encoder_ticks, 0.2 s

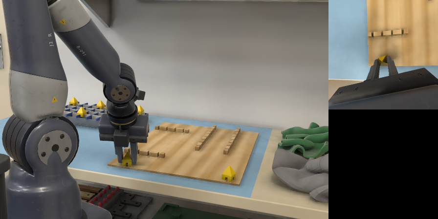R joints 29 2 137 38 28 -75, 308 -66 826, 41 10 -91, 24 -97 0, 23. Torso joints 382. Base. Camera -534 -448 1171, 92 31 -23, 33 -94 2
2383,2072,3608,2486,2362,1189,23,382,0,0,2048

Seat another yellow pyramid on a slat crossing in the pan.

2383,2051,3601,2455,2383,1224,15,382,0,0,2048
